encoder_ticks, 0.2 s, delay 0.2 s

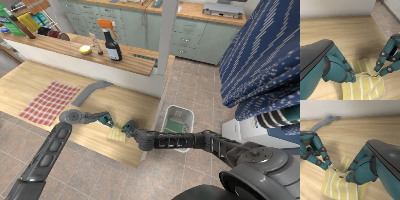R joints 9 23 -54 122 -10 -71 120, 431 33 89, 29 72 -63, 79 -55 -27, 0, tips 11 41 125, 16 54 126, 7 45 63, -10 43 56. L joints 53 35 -63 83 93 -72 1, 495 82 92, -60 -18 -78, -61 73 30, 0, tips 14 -40 126, 16 -54 126, 7 -45 63, -10 -43 56. Torso joints 755. Base. Camera 217 -34 722, 42 -26 -87, -52 -86 0
2154,2309,1437,3440,1931,1240,3416,0,11,41,125,16,54,126,7,45,63,-10,43,56,2647,2448,1328,2988,3109,1232,2062,0,14,-40,126,16,-54,126,7,-45,63,-10,-43,56,755,0,0,2048

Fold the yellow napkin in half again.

2147,2363,1505,3385,2076,1359,3418,0,16,60,118,19,34,118,7,45,62,-10,42,56,2699,2303,1281,2787,3079,1176,2063,0,17,-62,118,20,-32,117,7,-45,62,-10,-43,56,755,0,0,2048
